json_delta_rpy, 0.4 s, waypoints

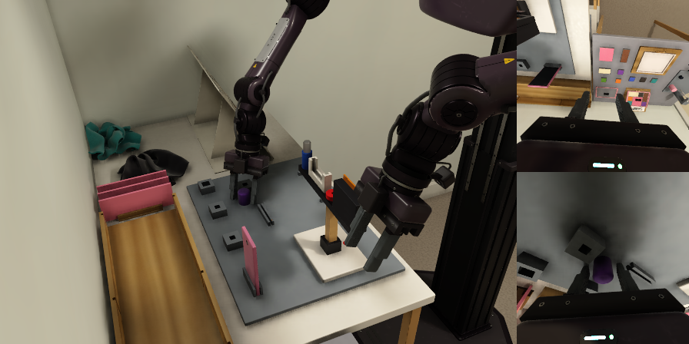R 530 -216 31, 25 24 -94, -70 71 0, 50. L 495 299 271, 42 0 -91, 1 100 1, 48. Base. Camera 801 734 777, -26 -79 -56, -93 35 -6

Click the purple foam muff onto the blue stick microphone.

{"right": {"position": {"x": 0.0, "y": 0.0, "z": 0.4}, "rotation": {"roll": -0.1, "pitch": 0.4, "yaw": 0.0}, "grip": 0.09}, "left": {"position": {"x": 0.0, "y": 0.5, "z": -0.2}}, "base": {"forward": 0.0, "left": -0.1, "turn_left": 0.0}}
